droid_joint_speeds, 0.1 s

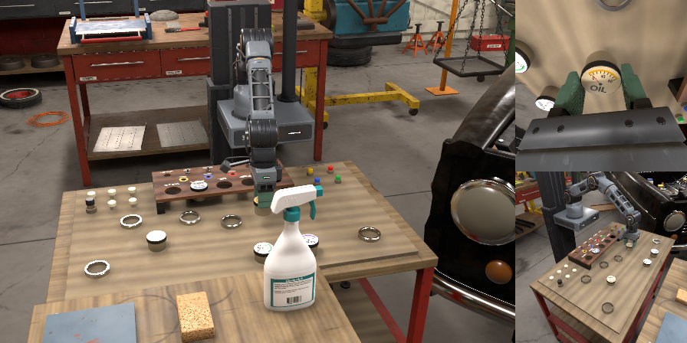R joints 10 55 68 0 57 84, 634 -100 104, 1 0 -100, -100 6 -1, 51. Torso joints 528. Base. Camera 1904 -407 845, -87 20 -45, 23 97 0

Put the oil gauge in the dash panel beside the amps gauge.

[0.16, -0.48, 0.77, 0.03, -0.30, -1.93, 0.60, 0.000, 0.000, 0.000, 0.00]
